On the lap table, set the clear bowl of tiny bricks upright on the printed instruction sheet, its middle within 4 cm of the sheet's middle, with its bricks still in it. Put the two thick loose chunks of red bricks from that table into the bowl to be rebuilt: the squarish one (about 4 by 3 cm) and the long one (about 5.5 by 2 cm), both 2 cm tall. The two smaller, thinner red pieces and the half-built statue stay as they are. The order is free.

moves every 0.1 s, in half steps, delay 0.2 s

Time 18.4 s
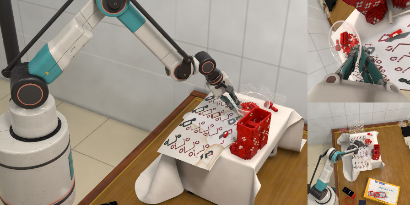C533 R576771657554583514419556480010e461642623

R420496482
R419498484
R419500484
R424502484
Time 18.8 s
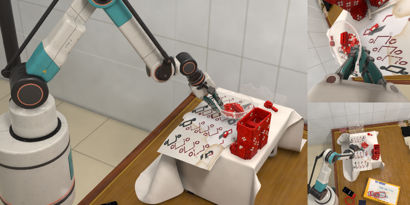C533 R560770653554583514419556480010e455636622

R428504483
R442508486
R459510489
R480514495
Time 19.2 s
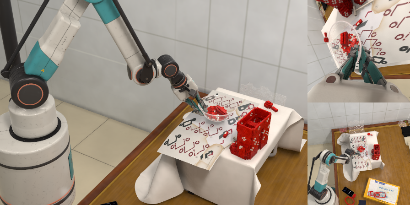C533 R542772650554583514420556480010e448631621

R498514499
R504508500
hold
hold
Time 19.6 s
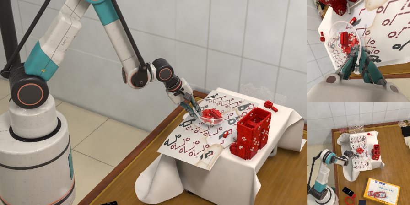C533 R540775650554583513419555479010e450632622

R499504497
R499512497
R500516500
R498516499
